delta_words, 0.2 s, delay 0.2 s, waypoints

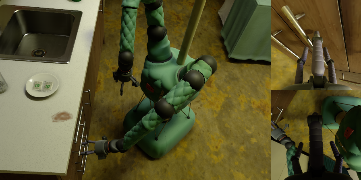R 23 1082 874, 0 100 0, 20 0 98, 102. L -195 1307 578, -94 34 2, -34 -94 0, 56. Camera 1822, 7 78 62, 100 -8 0

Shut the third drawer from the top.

R right 0 tipnear 1 L right 58 up 20 near 1 tipaway 0 open 25
